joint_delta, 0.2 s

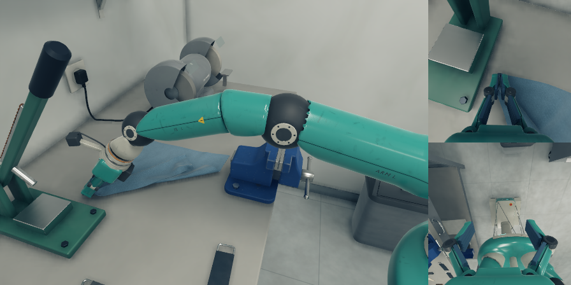R joints -38 49 57 -16 87 41, 500 77 1130, 0 0 -100, 0 -100 0, 96. L joints 92 51 40 -15 31 24, -3 946 926, -17 61 -78, 96 27 0, 4. Torso joints 583. Camera -375 518 1418, 78 24 -58, 31 -95 2

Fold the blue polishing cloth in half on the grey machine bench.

L497491506490506513514
